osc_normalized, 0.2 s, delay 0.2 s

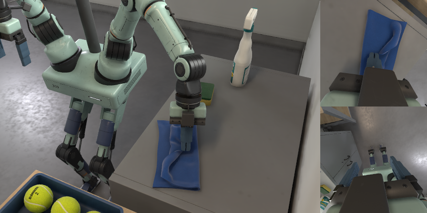R 296 23 1095, 0 0 -100, 0 -100 0, 94. L 275 590 939, 29 11 -95, 37 -93 0, 2. Camera 872 791 1581, -71 -33 -63, -43 91 0

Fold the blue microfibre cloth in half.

[0.000, 0.000, 0.000, 0.000, 0.000, 0.000, -1.00, -0.050, 0.091, 0.005, -0.010, -0.001, 0.012, 1.00]
